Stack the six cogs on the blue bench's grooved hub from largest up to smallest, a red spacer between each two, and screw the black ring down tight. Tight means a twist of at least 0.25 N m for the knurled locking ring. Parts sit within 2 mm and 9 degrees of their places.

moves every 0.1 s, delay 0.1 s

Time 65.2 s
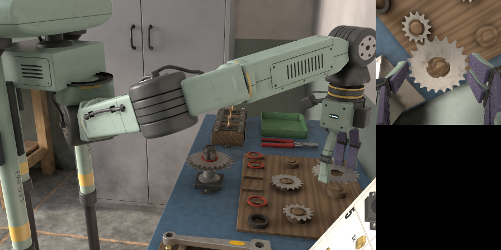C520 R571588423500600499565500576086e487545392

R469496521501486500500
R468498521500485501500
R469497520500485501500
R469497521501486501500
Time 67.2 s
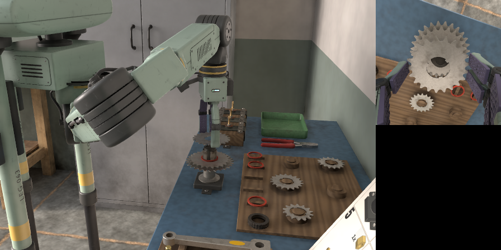C520 R513587462500600500488500599086e473546384

R499507500
R501506500
R501505500
R500503500
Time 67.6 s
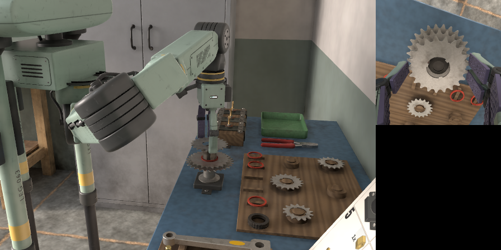C520 R513590463500600500488500599086e473547384

R500502500
R500502500
Re497497500
hold
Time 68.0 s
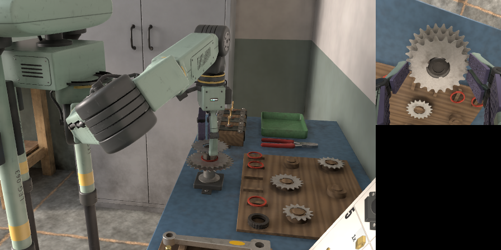C520 R513592463500600500488500599086e473547384

hold
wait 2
R500501500
hold
R500501500
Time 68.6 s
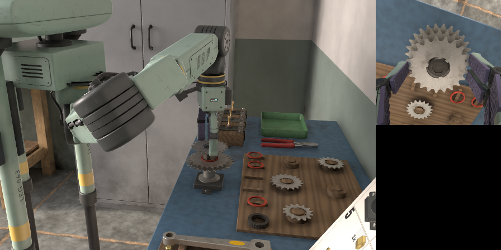C520 R513592463500600500488500599086e472547384

R500501500
R500502500
R500502500
R500501500
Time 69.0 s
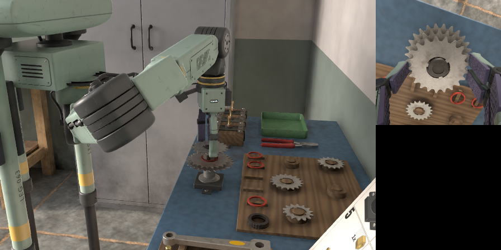C520 R513593463500600500488500599086e473547384

R500501500
R500501500
R500502500
hold
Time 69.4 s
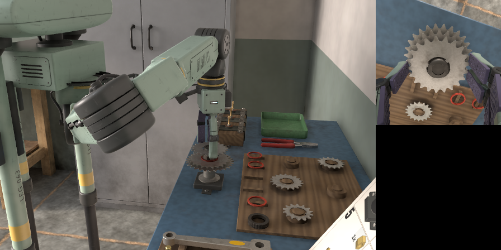C520 R513593463500600500488500599086e473547384

hold
hold
R501500500
hold
R500501500
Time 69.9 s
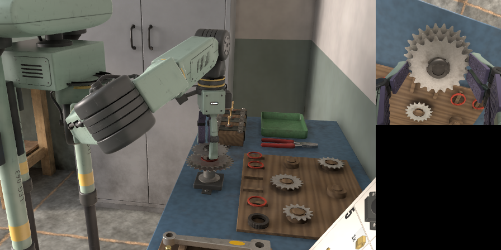C520 R513594463500600500488500599086e473547384

hold
R500501500
hold
hold
hold
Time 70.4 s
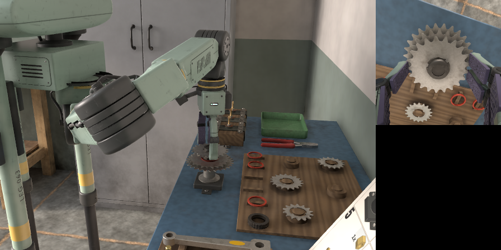C520 R513594463500600500488500599086e473548384

R500501500
R500502500
R500503500
R500504500
R500504500
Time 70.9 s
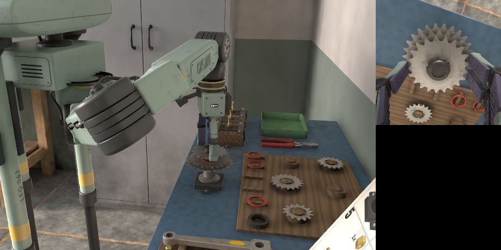C520 R513595463500600500488500599086e473548383

R500505499
R500505499
R500504500
R500504500
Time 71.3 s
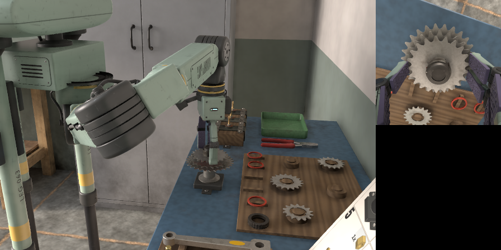C520 R513597463500600500488500599086e473549383

R500504500
hold
R500501499
R500501499
hold
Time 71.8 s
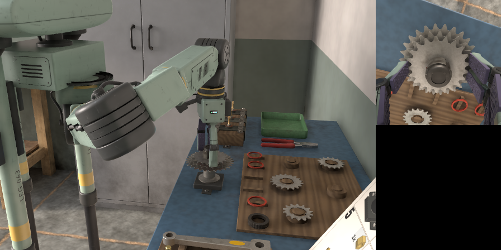C520 R513599463500600500488500599086e473550383

hold
R500501500500500500514
R500501500500500500512
hold
hold
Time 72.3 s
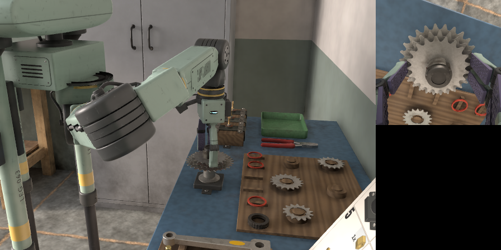C520 R513599463500600500488500599097e473550383

hold
hold
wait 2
R500493500
R500486500
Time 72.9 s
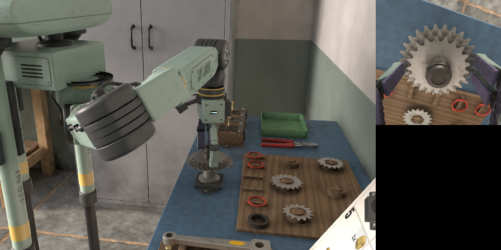C520 R513598463500600500488500599098e473550383

R500478500
R501473500500500500460
R508474504500502500460
R518479509500504500460
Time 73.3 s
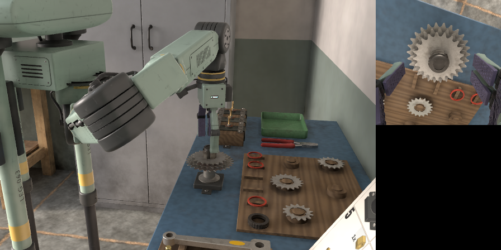C520 R514588463500600500488500599094e473546384

R528488515500506500460
R534498519500507500467e526484522
R537505521500508500500
R538508522500508499500
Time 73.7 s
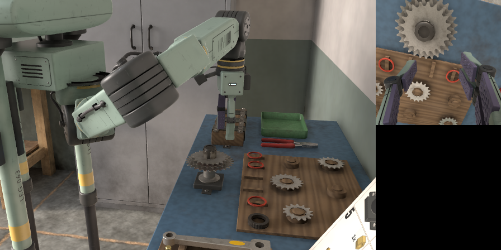C520 R529585471499600500500500600056e485539394

R537513521500508499500e536512520
R533519518500508499500e534520516
R526527513500508499500e523515512
R518531509500507499500
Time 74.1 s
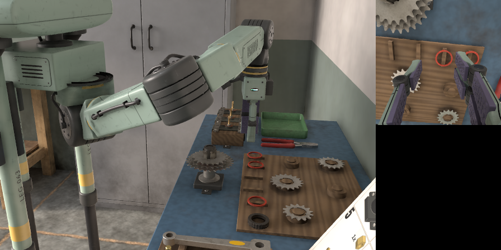C520 R543593479499600500512500599050e498544402

R509531505501505499500
R504529503501504499500
R501524501
R500517501
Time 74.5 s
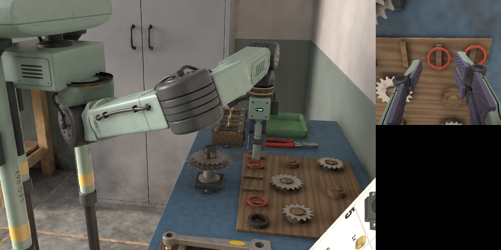C520 R546605481500600500518500598050e501549402

R500511500
R500507500
R500504499
R500503499
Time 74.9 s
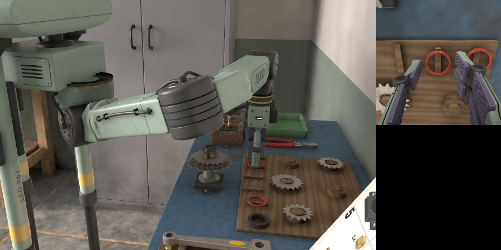C520 R546609480500600500518500598050e501550402

hold
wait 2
R501501500
R501502500
R500503500
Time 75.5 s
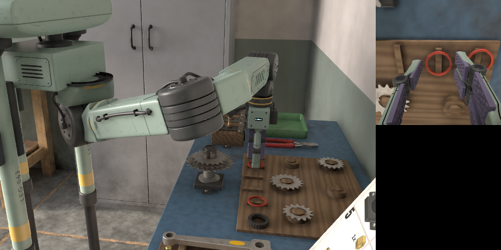C520 R546609480500600500518500598050e501551401

R500504500
R500504500
R500503500
hold
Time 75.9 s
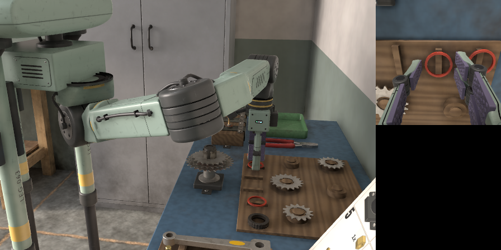C520 R546611480500600500518500598050e501551401

hold
hold
R501500500500500500486
hold
hold
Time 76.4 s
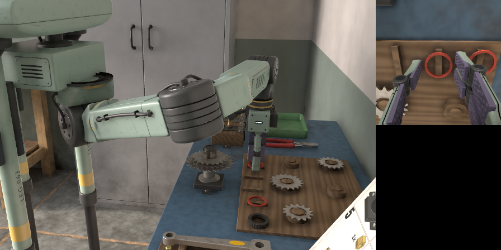C520 R546611480500600500518500598047e502551401

hold
hold
hold
hold
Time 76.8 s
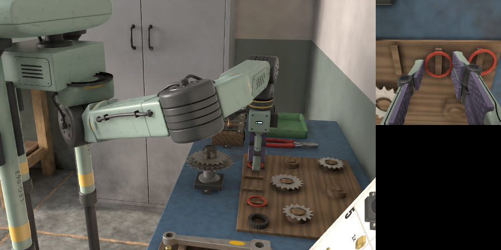C520 R546611480500600500518500598041e502551401

hold
R499495500
R499488500
R499482500
R499478499
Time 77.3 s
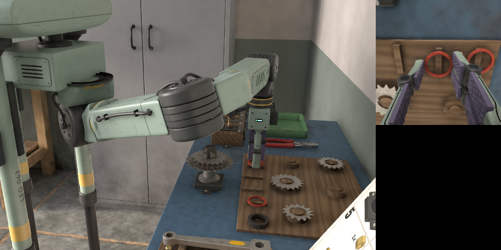C520 R546607480500600501518499598041e501549402

R500474499
R500469499
R496467497
R491467494
